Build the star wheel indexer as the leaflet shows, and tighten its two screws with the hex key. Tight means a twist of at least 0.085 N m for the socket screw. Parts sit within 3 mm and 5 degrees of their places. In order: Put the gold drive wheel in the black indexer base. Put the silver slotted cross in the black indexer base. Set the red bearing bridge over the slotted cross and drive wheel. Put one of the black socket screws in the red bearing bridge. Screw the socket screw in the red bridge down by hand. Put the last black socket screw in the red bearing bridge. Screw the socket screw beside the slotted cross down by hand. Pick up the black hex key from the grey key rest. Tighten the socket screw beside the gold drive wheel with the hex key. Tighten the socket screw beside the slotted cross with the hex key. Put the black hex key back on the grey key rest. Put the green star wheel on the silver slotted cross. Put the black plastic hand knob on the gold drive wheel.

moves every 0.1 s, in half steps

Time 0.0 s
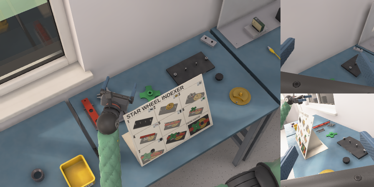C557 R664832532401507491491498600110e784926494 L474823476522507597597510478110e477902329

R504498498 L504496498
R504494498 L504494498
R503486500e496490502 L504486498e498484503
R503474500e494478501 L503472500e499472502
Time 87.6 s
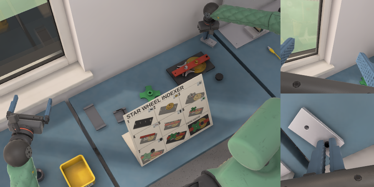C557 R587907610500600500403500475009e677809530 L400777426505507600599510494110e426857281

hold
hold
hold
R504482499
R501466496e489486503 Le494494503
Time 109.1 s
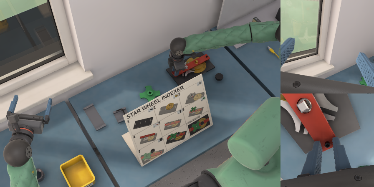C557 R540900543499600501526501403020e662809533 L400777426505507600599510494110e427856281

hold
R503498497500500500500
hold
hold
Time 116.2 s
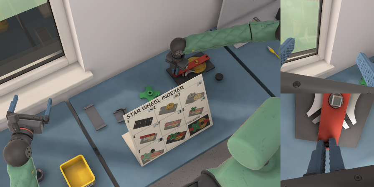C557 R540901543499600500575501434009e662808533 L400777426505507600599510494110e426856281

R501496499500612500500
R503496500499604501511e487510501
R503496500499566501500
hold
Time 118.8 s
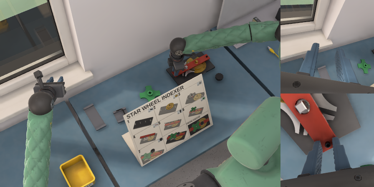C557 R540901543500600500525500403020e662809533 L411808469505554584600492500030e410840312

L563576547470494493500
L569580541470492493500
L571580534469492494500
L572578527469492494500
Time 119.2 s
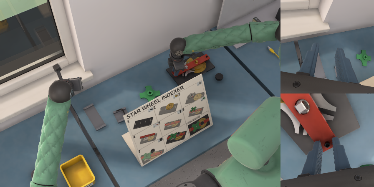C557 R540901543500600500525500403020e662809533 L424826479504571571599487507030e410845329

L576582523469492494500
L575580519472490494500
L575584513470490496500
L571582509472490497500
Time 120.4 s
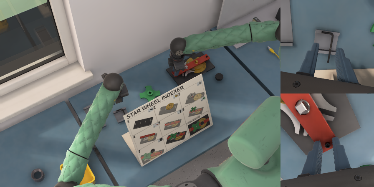C557 R540901543499600500525500403020e662809533 L466884486501599514593494537030e422865366

L533580504477490500500e511492548
L517556503484492501500e504486535
L510538501490496501500e507498527
hold
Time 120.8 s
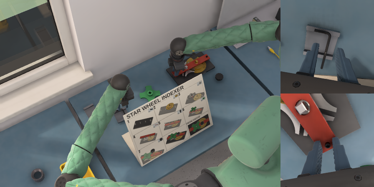C557 R540901543499600500525500403020e662809533 L471898487500600500591500543030e423864372

hold
hold
L500498497
hold
hold
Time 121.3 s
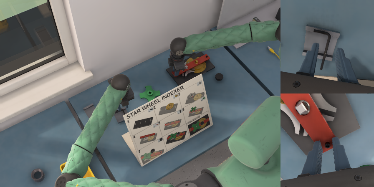C557 R540901543499600500525500403020e662809533 L471899487500600500591500542030e423864372

L500496497
hold
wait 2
L506502489
L510508482499500499487
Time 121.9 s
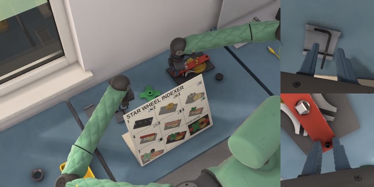C557 R540901543499600500525500403020e662809533 L472899486500600500591500542030e423864371

L511516477
L511524480
L510528484
L506528489
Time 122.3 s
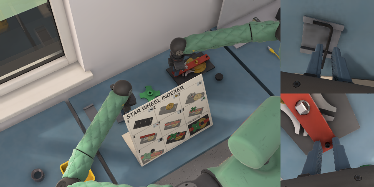C557 R540901543499600500525500403020e662809533 L474905483500600499591500542017e423866368

L501524493
L500516497
L501506499
L501500499
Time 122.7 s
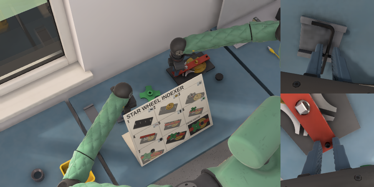C557 R540901543499600500525500403020e662809533 L474909482500600499591500542017e424868367

L501498499500500500483
hold
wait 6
L500496497
hold
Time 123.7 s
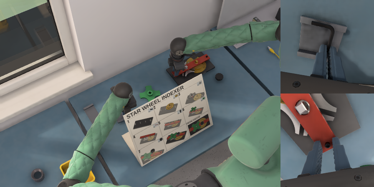C557 R540901543499600500525500403020e662809533 L474909482500600499591500542004e424868367

L501496499
hold
hold
R501474499 L500482497
R500450497500496503500 L500464497501502499500
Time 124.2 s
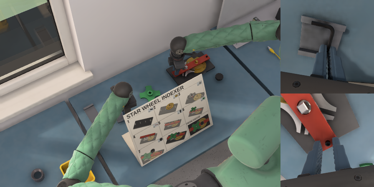C557 R540897543499600500525500403020e662808533 L474906482500600499591500542004e424867367

R494430491500480511500 L503448500503506489500
R486420486500464520500 L504440501503508477500
R470416476503452525500e517486497 L507434504504512470500
R458422466506448528505e508490500 L510430507506514466500
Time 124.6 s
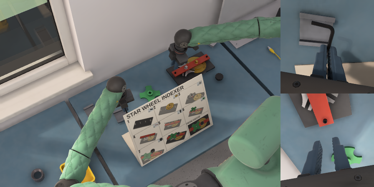C557 R536881539484599499551507414020e668804532 L475893483517598502592483535004e422864366

R444426457508446531500e499498501 L513428510507514465500
R439434453508446531500e492506503 L514430514507512465500
R434442447511446531500e482508504 L517430517509512466500
R431450447515448533500e476516504 L521432518509514466500
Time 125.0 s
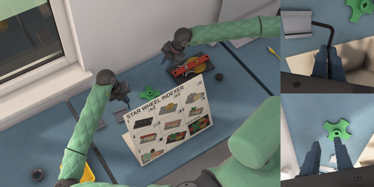C557 R522868529463593496576528442025e669802532 L478879487542591505587458525004e422864367

R427456443520450534500e472518506 L525434523510512468500
R427462443522452534500e466522506 L528438526510510468500
R425468439525452534500e462524507 L535446530510512468500e525526540
R427472443525456534500e460526505 L534458531511510472500
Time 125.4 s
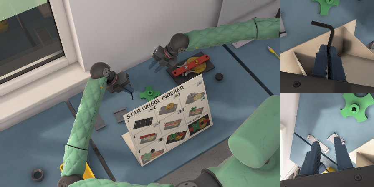C557 R506861517443582494581555478025e664805533 L485867493563578506576437513004e425866372

R431480445525460531500e458528505 L532474527510506476500
R439480453524466527500 L523480520507504484500
R456488462520476520500 L514492509503502492500
R472488474513484516500
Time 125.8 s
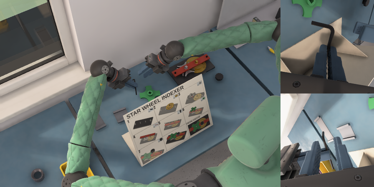C557 R494858509431572492572569506025e657809534 L488864497571570507570429509004e428870377

R487492487506492509500
R497496494503498503500
L501498499
hold
hold
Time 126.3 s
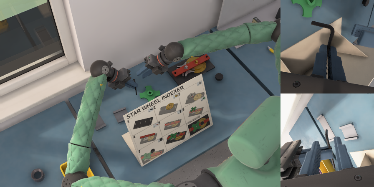C557 R493857508430571492570571508025e656810534 L489864497571570508570429509004e429870377

hold
R493504496
R483512494500500500492
R476518496
R473522496
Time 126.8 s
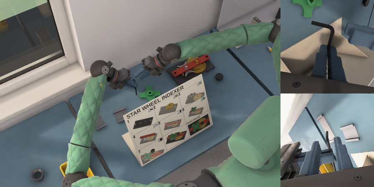C557 R490860507430571491570571508023e652812534 L488864497571571508570429509004e429870377

R476522493e462514501
R480520494500500500500
R486512497
R492506497
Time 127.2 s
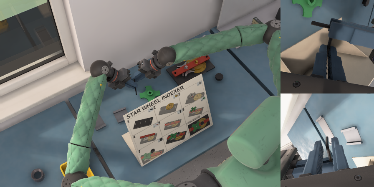C557 R485865507430571491570571508017e647814534 L488864497571570507570429509004e428871377

R497502497
hold
R501498499500500500483
hold
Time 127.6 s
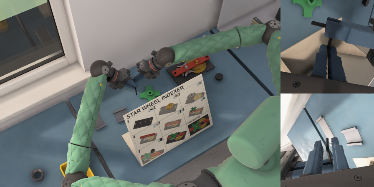C557 R484866507430571491570571508017e646814534 L488864497571570508570429509004e428871377

hold
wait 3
L501496499500500500521
hold
hold
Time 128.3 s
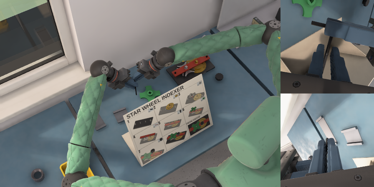C557 R484866507430571491570571508004e646814534 L488864497571570507570429509013e428871377

hold
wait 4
L496490499
L483478497
L466462494
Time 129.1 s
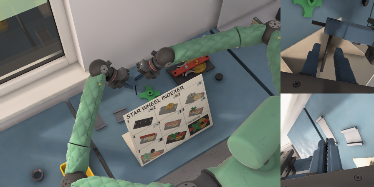C557 R484866507430571491570571508004e646814534 L487862497571570507570429509025e428870377

L452448491
R507496499503498500500 L451444493
R517496506508492497500 L460454494
R530498516518482496500 L477470497
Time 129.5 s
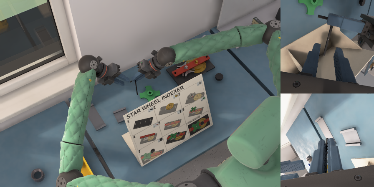C557 R485866508431572492571570512004e648813534 L477852495571570508570429509025e424863376

R542498523525472494500 L493486499
R556498531533464493500e530474499
R566500538540456492500e534470497
R571500543542450492500e540474497 Le507506513
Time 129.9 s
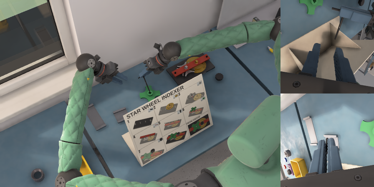C557 R494866513435576492567562540004e656807534 L475851495571570507570429509025e424862376

R569502541541450490500
R571502543540450489500
R571500543538448487500
R571504543537446489500
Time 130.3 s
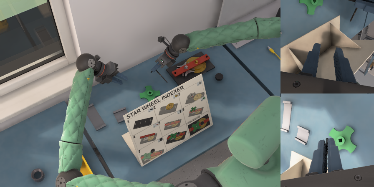C557 R511867524445583493545536582004e667803533 L475851495571570507570429509025e424863376

R569502541535446490500e533490493 Le504502510
R569502541534444489500
R571504543533442487500 L500496497
R569506541530444487500
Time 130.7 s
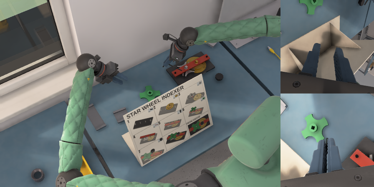C557 R526868534455589494508511599004e676800530 L475851495571570507570429509025e424863376

R569504541530442487500
R569504541528440489500e521496493
R568506540526442489500e521496493
R571506543524440487500e521498493
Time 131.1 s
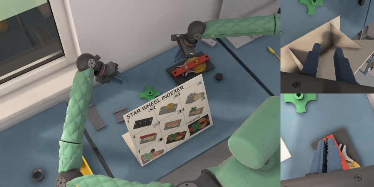C557 R539870542463593495470493595004e685799528 L475851495571570507570429509025e424863376

R569508541523440486500
R568510543521438487500
R566510541520438489500
R568512540518438487500
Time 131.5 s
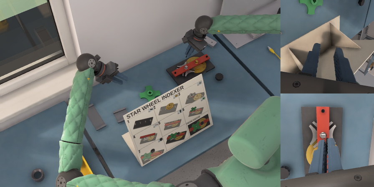C557 R556873553474597496426483566004e692799525 L476851495571571507570429509025e424863376

R568514540517438486500e506500497
R563516538514438486500e504500499
R565518540514436486500e504506499
R563526538511438486500e500508500
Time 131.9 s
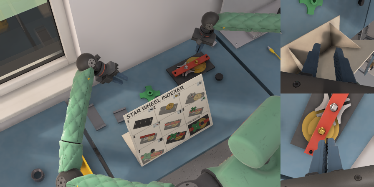C557 R568876561484599498405485529004e697799523 L476850496571570507570429509025e424862376

R562534534510438484500e494510503
R551536531509440486500e489512506
R541542524506446489500e483514508
R530540516504456490500e479516510
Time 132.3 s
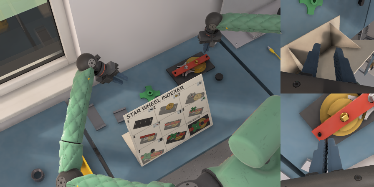C557 R581886569495600499402495479004e699801522 L476851496571571507570429509025e424862376

R520530509503466492500e474512511
R508518503503480494500
R501506499501492499500
R500498497500498500500
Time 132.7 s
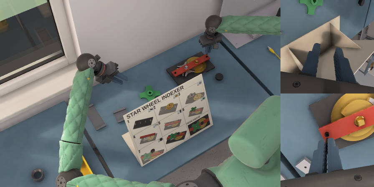C557 R584891571500600500407500463004e698802523 L475851496571571507570429509025e424863376

hold
hold
hold
R497496497
R496494496 L497498497
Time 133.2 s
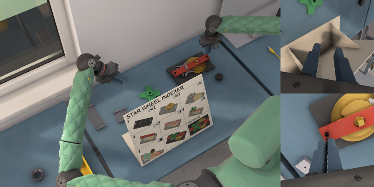C557 R584891571500600500407500462004e698802523 L476851496571571507570429509025e424863376

R496494496
L499498496
hold
hold
R501502496500502500500
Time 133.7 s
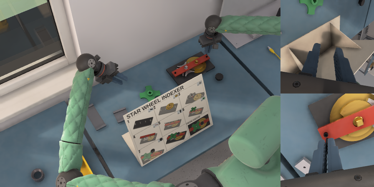C557 R584891571500600500407500463004e697802523 L475851495571571507570429509025e424863376

R504510496500504500500
R504512496
R501510496
R501506496
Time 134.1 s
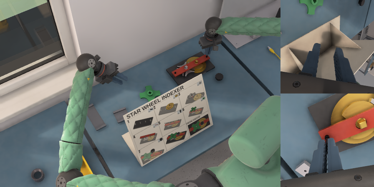C557 R584894571500600500407499464004e698803523 L475851495571571507570429509025e424863376

R500504497
hold
R497498497
R499500496
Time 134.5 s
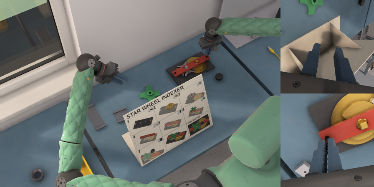C557 R584895571500600500407500464004e697803523 L475851495571571507570429509025e424863376

R499500496501502499500
R500500497500510500500
R500502497500518500500
R500502497500524500500
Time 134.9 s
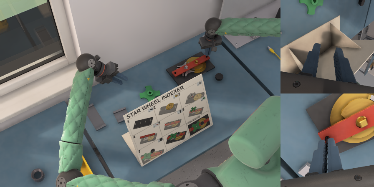C557 R584895571500600500404500473004e697804523 L475851495571571507570429509025e424863376

R500502497500528500500
R500498497500528500500
R500500497500526500500
R500500497500516500500
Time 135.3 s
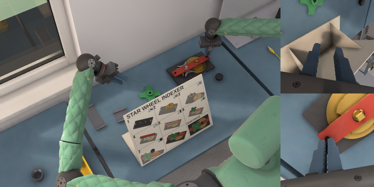C557 R584895571500600500400500490004e697804523 L475851495571571507570429509025e424863376

hold
hold
R500498497500538500500e483496508
R500498497500578500500
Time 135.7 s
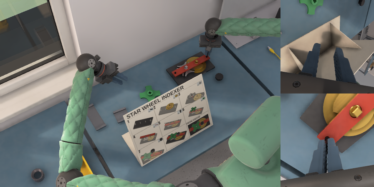C557 R584895571500600500401500513004e697804523 L475851495571571507570429509025e424863376

R500498497501594499500
R500498497501592499500
R500498497500594500500
R500498497500594500500e484504507
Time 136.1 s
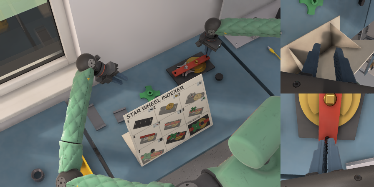C557 R584895571500600500425500567004e697805523 L475851495571571507570429509025e424863376

R500498497500596500500
R500498497500594500500
R500498497500594500500e484506507
R501498496501592499500
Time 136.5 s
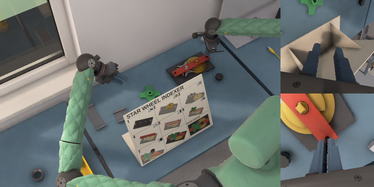C557 R584895571500600500495500600004e697805523 L475851495571571507570429509025e424863376

R501498496501580499500
R501498496500568500500
R501498496500554500500e484502507
R501498496499544499500
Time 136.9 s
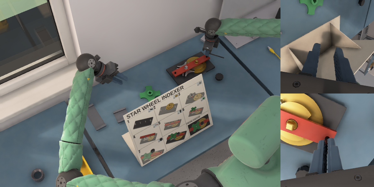C557 R584895571500600501538500593004e698805523 L475851495571571507570429509025e424863376

R500498497499534499500
R501498496499524499500
R501498496500512500500
hold
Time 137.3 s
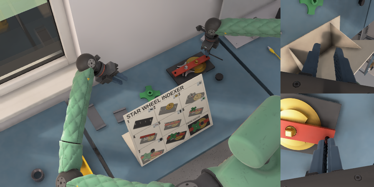C557 R584895571500600500555500584004e697805523 L475851495571570507570429509025e424863376

hold
R501498496499530499500
R501498496499556499500
R501498496499554499500e480502508 Le504502513
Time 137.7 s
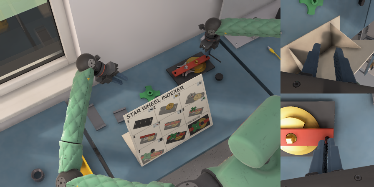C557 R584895571500600500571500571004e698805523 L475851495571571507570429509025e424863376

R501498496500538500500
R501498496501520499500
hold
hold
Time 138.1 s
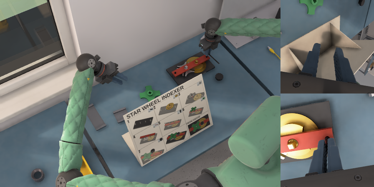C557 R584895571500600500582500557004e697805523 L475851495571571507570429509025e424863376

R500498497500488500500
R501498496500476500500
R501496496500480500500
R500492497
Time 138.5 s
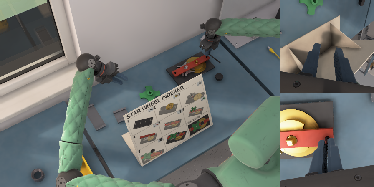C557 R584895571500600500575500566004e698805523 L475851495571571507570429509025e424863376

R500488497
R500480497
R500470497500498500500
R497462494500492500500
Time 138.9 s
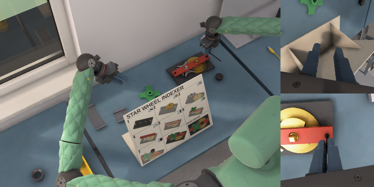C557 R584891571500600500574500567004e698804523 L475851495571571507570429509025e424863376

R486464489500476500500
R472472480499458499500
R458480472499442499500e455494520
R448486467500434500500e450496521
